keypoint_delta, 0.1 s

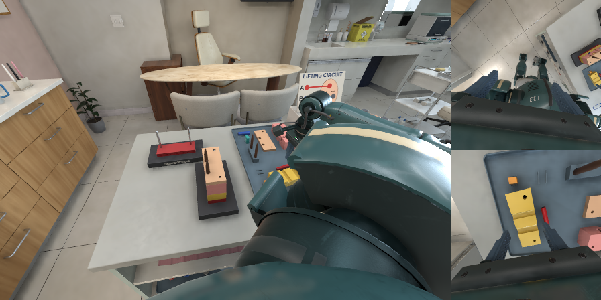R 233 414 427, 0 100 0, -28 0 96, 66. L -260 -9 -48, 0 100 0, 62 0 79, 110. Base. Head -52 40. Camera 1379, 0 64 77, 100 0 0

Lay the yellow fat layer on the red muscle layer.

R500505500 L500500500 B500500500
